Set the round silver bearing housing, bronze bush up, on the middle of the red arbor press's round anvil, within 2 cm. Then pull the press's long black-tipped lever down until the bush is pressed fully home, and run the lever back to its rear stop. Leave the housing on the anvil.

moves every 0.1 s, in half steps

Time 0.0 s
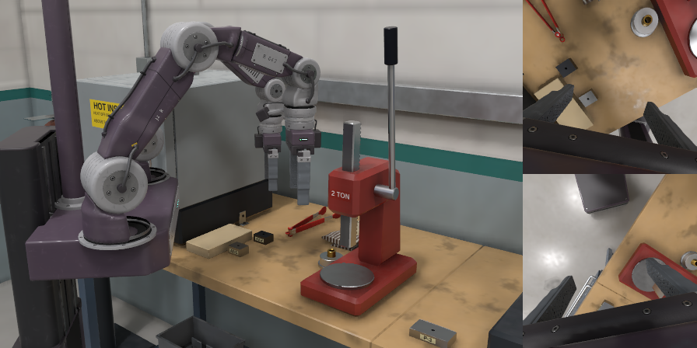C517 R518605551500600500491500600110e464521522 L504626643500600500508500400110e457522617

R497498498 L498498499
R498498496498496499500 L504502498497504498500
R499498495494490499500 L513508498494508494500
R499498495487482499500 L524516503489514487500
R501496494482476498500 L536524506486520480500
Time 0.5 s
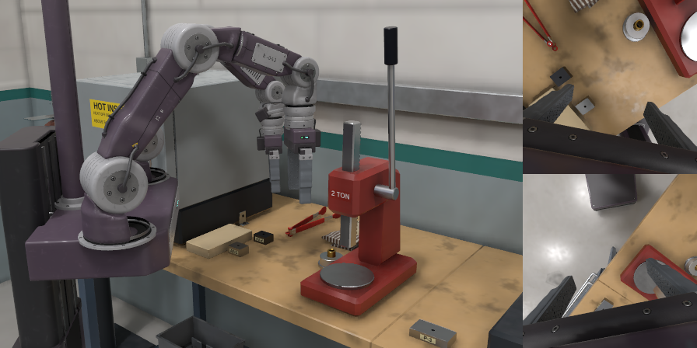C517 R518604551501600493482507598110e464521523 L508629643506600494500494400110e459524619

R502492492480470497500 L545530507484524476500
R502490492479468496500 L545534504483524473500
R502488492477468495500 L543534503486524470500
R505484491477468495500 L541536502487524468500
R507482493477468495500 L540540499488524467500
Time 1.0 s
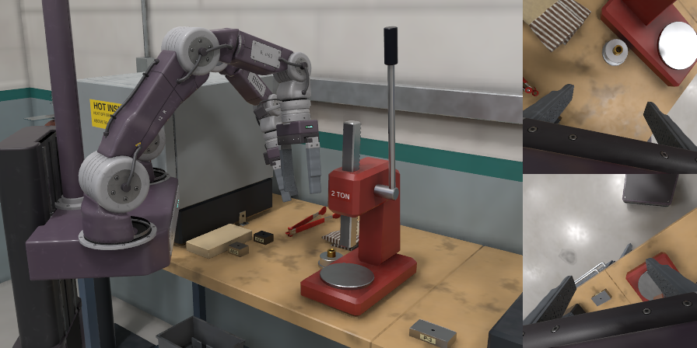C517 R520601549509597475456526586110e463523528 L520638645526594477475483404110e463532629

R508480495476470497500 L541544495488524467500
R508476498474470496500 L542548493490522466500
R510474499475468494500 L541552487490522466500
R512472500477468495500 L540556485493520465500
R511470502477470495500 L539560482494520464500
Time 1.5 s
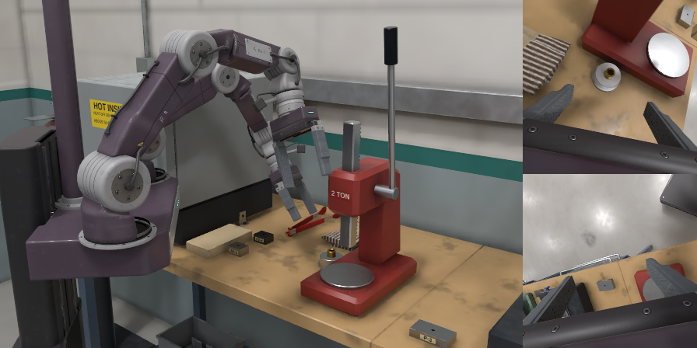C517 R523595550522589460436544563110e462525534 L531652642545581462452486413110e468547639

R511468502475470494500 L539564479495518462500
R512468503475472494500 L536566475497516463500
R513470506480476495500 L530556478499512467500
R510476504484482495500 L521542480500508474500
R504486500490488496500 L511524486499504483500
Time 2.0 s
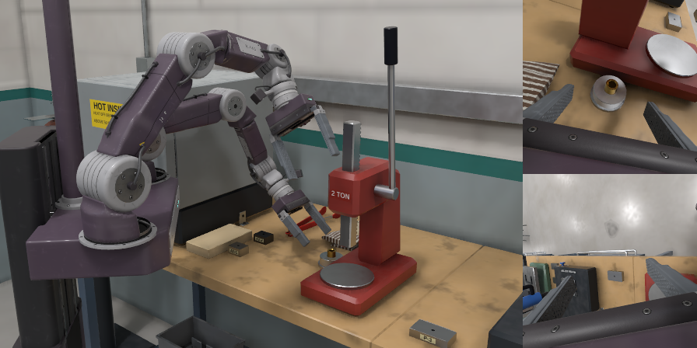C517 R527588552535579450427557539110e460526538 L539667638560565454440499420110e472568645

R499494497
hold
hold
hold
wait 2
R496498495 L498498496
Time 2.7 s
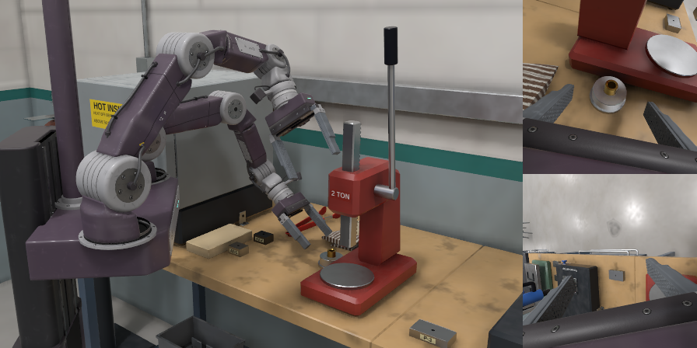C517 R527588552536579450427557537110e460526538 L539668637561564453440500420110e472570645

L496496495
R496498495
hold
hold
L502500497
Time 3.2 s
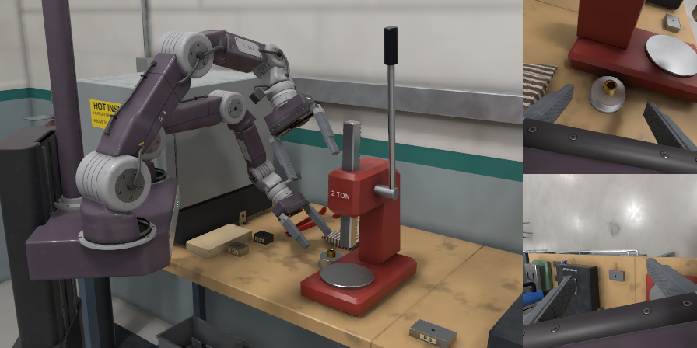C517 R526588551536579450427557537110e459525538 L539667637561564454440500420110e472570645

L509510489
L520522479
L532534470
L540540466
L536538468
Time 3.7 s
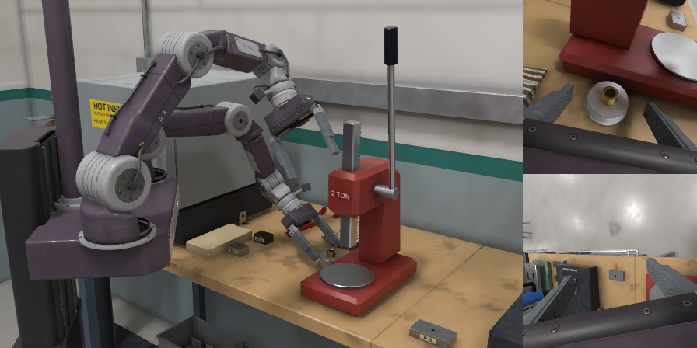C517 R526588551536579450427557537110e459525538 L546675631561564453439499421110e476577642

L527530475
L516516486
hold
hold
L497496498501500498460
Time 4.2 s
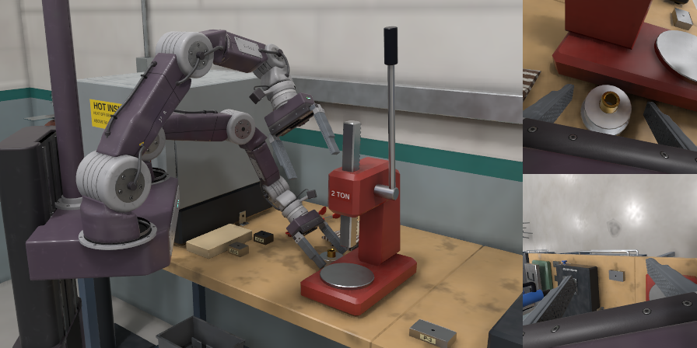C517 R526588551536579450427557537110e459525538 L549679629561564453439500420110e478582639

L499498497500500500460
L499498497500500500460
L499498497500500500460
L497498498502500501460
L497498498500500500490
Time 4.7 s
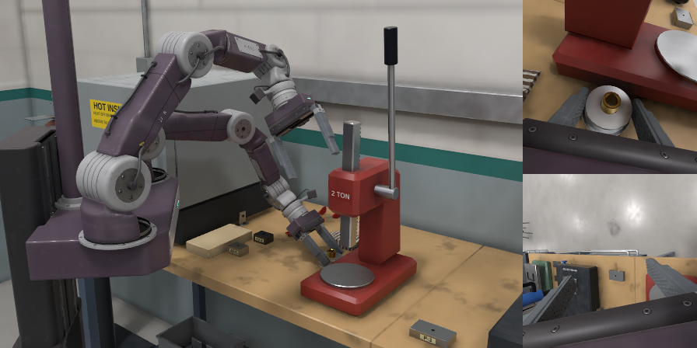C517 R526588551536579450427557537110e459525538 L549679629561564454439500420066e478582639

L497498498500500500490
L497498498500500500490
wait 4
R498494496 L498492499
R498480496e502484501 L498480499e500484500
R498464496e502466501 L499460497e500466500
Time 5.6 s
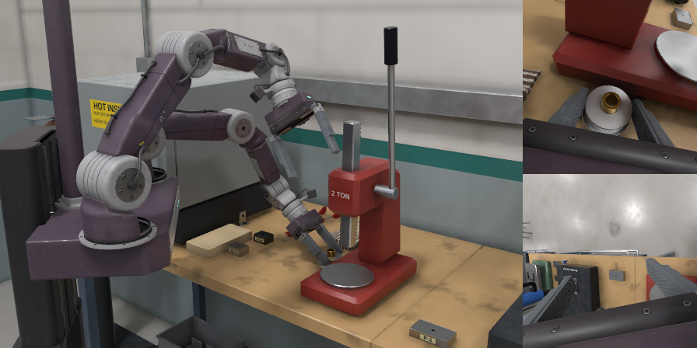C517 R526586551536579450427557537110e459524538 L549678629561564453439499420066e478581639

R495450497e502456501 L498446496e500452500
R495446497e502458501 L497440498e500446500
R498450496e502460501 L497444498e500450500
R498460496e503460502 L497456498e500462500
R498474496e503466502 L499472497e500478500
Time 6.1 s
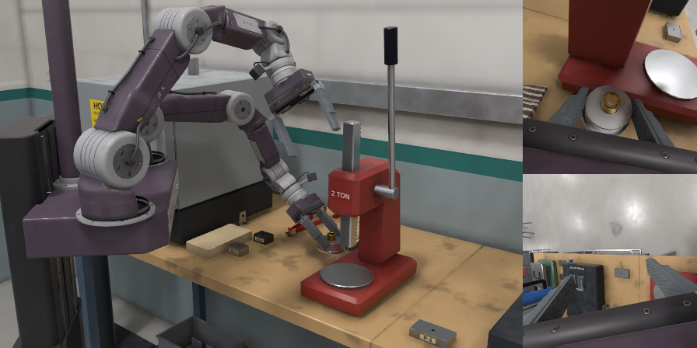C517 R526574551536579450427557538110e459513538 L549665629561564453439500420066e478568639

hold
hold
L497496498501500498500
hold
hold
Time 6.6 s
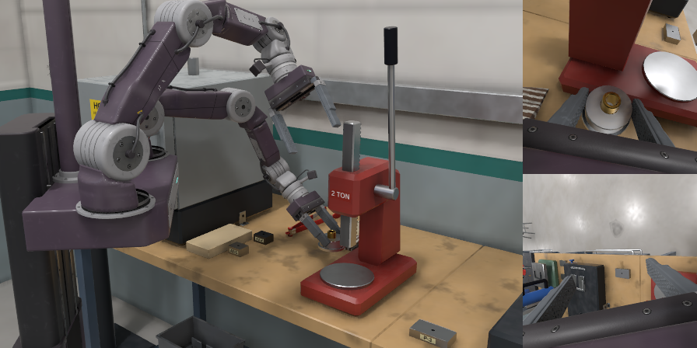C517 R526573551536579450427557537110e459510538 L549664629561564454439500421066e478567639

R500492500496494500460 L495494492
R505484503489488498500 L492492486500502500500
R510474506483482497500 L489492479500504500500
R514466508480476495500 L486492473500506500500
R519460511476472493500 L482490463500508500500
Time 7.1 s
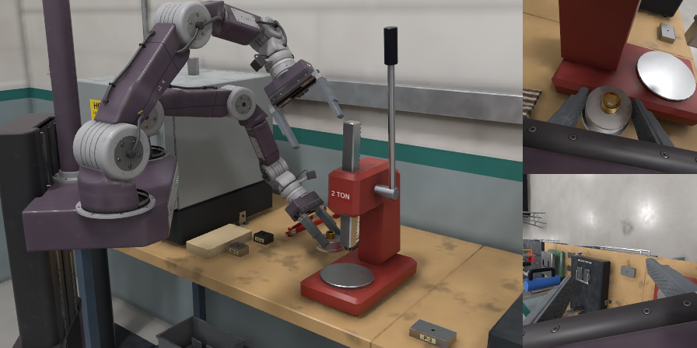C517 R529568553544573447424562522110e458511540 L548663625560564452438500422066e479565638

R520456513474472493500 L479486457500508500500
R522456514471472494500 L477486453500510500500
R522458514472474492500 L476486450498510499500
R525456517472474492500 L476488448498510499500
R525456517471474494500 L479488447500510500500
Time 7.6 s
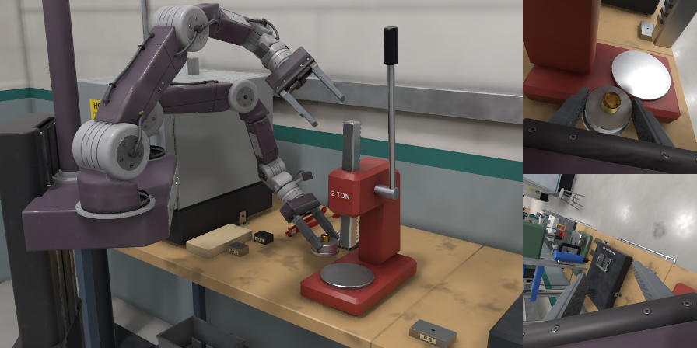C517 R535557558561556444427567487070e457513544 L543661614556564448432500427066e481559635

R526456518469474493500 L480488445500512500500
R527456517469476493500 L484488446500512500500
R529456518467478492500 L490490444498512499500
R528458519466478494500 L496490446498510499500
R530458521466480494500 L505492447500510500500
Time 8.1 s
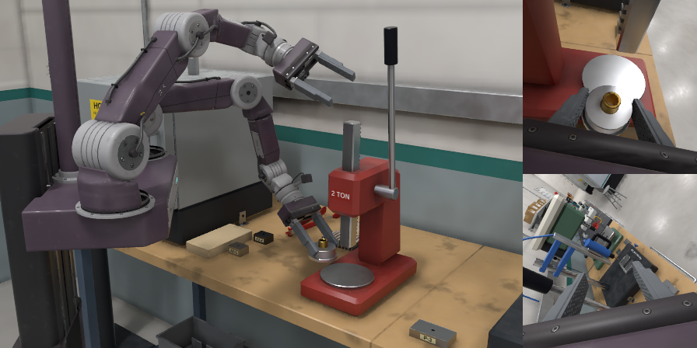C517 R543546563575536445436561454070e457517547 L540659600551564442425500434066e484556628

R530458521466482494500 L512494449500510500500
R529460518465482492500 L524498454500510500500
R529460518465482492500 L531498458500508500500
R529462518464484494500 L533500462500506500500
R529464518464488494500 L533500466499506497500
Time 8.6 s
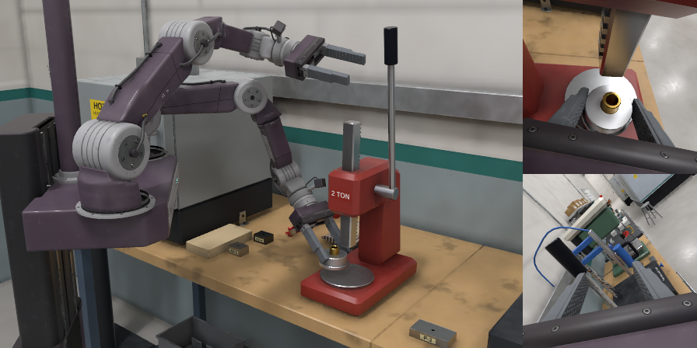C517 R551537568584518448447547430070e459521550 L546659589545565439420499440066e488559620

R529466518464488494500 L529502471499506497500
R528468519462488493500 L525506475
R527470517462490493500 L515510483500502500500
R524472515465492495500 L508512491
R519478511472496497500 L502510497
